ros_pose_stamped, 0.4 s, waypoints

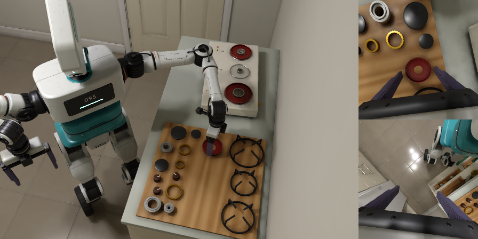R 330 -291 283, 0 0 -100, 0 100 0, 128. L 423 437 47, 0 0 -100, -64 77 0, 108. Base. Camera 1138 -163 1452, -52 30 -80, 50 87 0
right_pose: {position: {x: 0.3302, y: -0.2915, z: 0.2830}, orientation: {x: 0.000, y: 1.000, z: 0.000, w: 0.000}}
right_gripper: {position: 0.1280}
left_pose: {position: {x: 0.4233, y: 0.4366, z: 0.0470}, orientation: {x: 0.338, y: -0.941, z: 0.000, w: 0.002}}
left_gripper: {position: 0.1080}
base: {forward: 0.0000, left: 0.0000, turn_left: 0.000}

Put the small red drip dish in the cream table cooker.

right_pose: {position: {x: 0.3301, y: -0.2922, z: 0.2829}, orientation: {x: 0.000, y: 1.000, z: 0.000, w: 0.000}}
left_pose: {position: {x: 0.4227, y: 0.4360, z: 0.0318}, orientation: {x: 0.339, y: -0.941, z: 0.000, w: -0.002}}
base: {forward: -0.0005, left: -0.0001, turn_left: 0.000}
